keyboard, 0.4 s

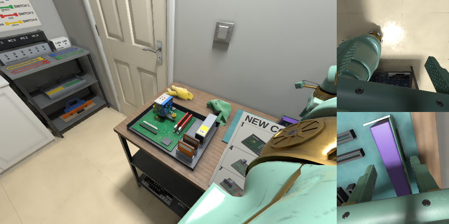R 593 449 440, 0 100 0, 64 0 77, 54. L -495 349 -306, -1 100 0, -66 -1 75, 110. Base. Head -41 43. Camera 567, 0 68 73, 100 0 0

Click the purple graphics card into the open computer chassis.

R> d2 f33 s2 q3 x3
